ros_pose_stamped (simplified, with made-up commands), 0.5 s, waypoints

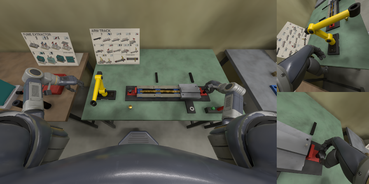R 473 -540 63, 0 0 -100, 97 -23 0, 27, tips 9 26 124, 25 67 125, 6 69 125, -9 40 60, -21 39 55. L 443 429 133, 0 0 -100, -50 86 1, 32, tips 15 -23 125, 23 -70 125, 6 -70 126, -10 -40 66, -21 -39 59. Base. Head 0 62. Camera 97 1 745, 47 0 -88, 0 -100 0
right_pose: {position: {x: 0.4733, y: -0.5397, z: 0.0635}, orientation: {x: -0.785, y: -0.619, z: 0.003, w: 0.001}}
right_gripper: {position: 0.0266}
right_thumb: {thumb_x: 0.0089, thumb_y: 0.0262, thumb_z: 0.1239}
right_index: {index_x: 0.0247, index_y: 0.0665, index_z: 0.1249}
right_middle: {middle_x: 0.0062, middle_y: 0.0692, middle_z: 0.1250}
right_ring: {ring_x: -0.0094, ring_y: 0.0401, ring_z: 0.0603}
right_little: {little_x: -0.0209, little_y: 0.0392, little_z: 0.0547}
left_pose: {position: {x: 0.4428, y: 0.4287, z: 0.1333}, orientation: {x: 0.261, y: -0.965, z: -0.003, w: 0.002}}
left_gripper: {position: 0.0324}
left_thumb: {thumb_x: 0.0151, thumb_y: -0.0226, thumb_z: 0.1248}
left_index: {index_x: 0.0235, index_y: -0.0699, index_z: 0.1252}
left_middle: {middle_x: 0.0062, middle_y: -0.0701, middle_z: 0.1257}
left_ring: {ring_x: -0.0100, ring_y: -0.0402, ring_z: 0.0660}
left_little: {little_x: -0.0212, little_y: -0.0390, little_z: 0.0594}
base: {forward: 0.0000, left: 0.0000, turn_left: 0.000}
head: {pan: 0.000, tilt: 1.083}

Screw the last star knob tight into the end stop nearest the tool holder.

right_pose: {position: {x: 0.4741, y: -0.5412, z: 0.0649}, orientation: {x: -0.884, y: -0.468, z: 0.003, w: -0.002}}
right_gripper: {position: 0.0112}
right_thumb: {thumb_x: 0.0233, thumb_y: 0.0577, thumb_z: 0.1116}
right_index: {index_x: 0.0218, index_y: 0.0538, index_z: 0.1208}
right_middle: {middle_x: 0.0058, middle_y: 0.0530, middle_z: 0.1189}
right_ring: {ring_x: -0.0104, ring_y: 0.0410, ring_z: 0.0574}
right_little: {little_x: -0.0212, little_y: 0.0410, little_z: 0.0517}
left_pose: {position: {x: 0.4430, y: 0.4284, z: 0.1334}, orientation: {x: 0.261, y: -0.965, z: -0.004, w: 0.002}}
left_gripper: {position: 0.0325}
left_thumb: {thumb_x: 0.0151, thumb_y: -0.0225, thumb_z: 0.1247}
left_index: {index_x: 0.0235, index_y: -0.0699, index_z: 0.1253}
left_middle: {middle_x: 0.0062, middle_y: -0.0700, middle_z: 0.1258}
left_ring: {ring_x: -0.0100, ring_y: -0.0404, ring_z: 0.0660}
left_little: {little_x: -0.0209, little_y: -0.0388, little_z: 0.0594}
base: {forward: -0.0001, left: 0.0000, turn_left: 0.000}
head: {pan: 0.001, tilt: 1.081}
